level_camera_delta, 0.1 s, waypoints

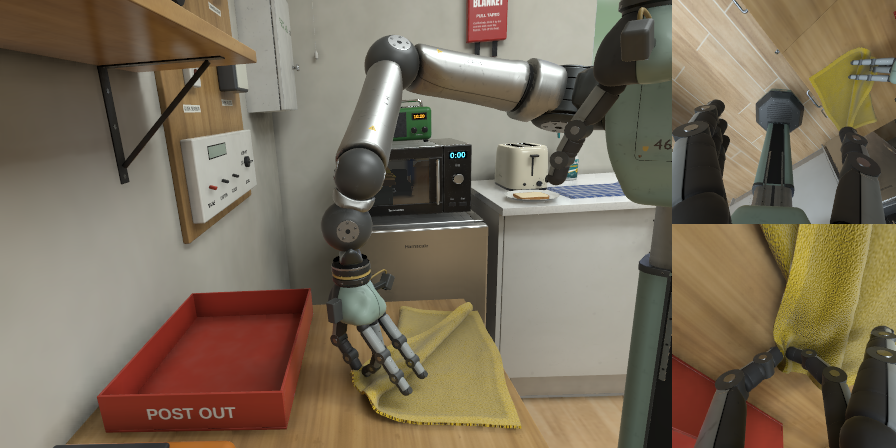R 14 396 591, 4 100 -3, 77 -5 -64, 1, tips 0 -10 145, 23 96 135, 0 9 146, -23 96 135. L 290 78 402, 0 100 0, -67 0 74, 126, tips 0 76 145, 23 -74 147, 0 -74 147, -23 -74 147. Camera 414, -2 26 97, 100 7 0

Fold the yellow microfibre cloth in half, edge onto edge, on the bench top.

R501503501500500500499t500530481i500489507m500455467r500489507 L500500501500500500500
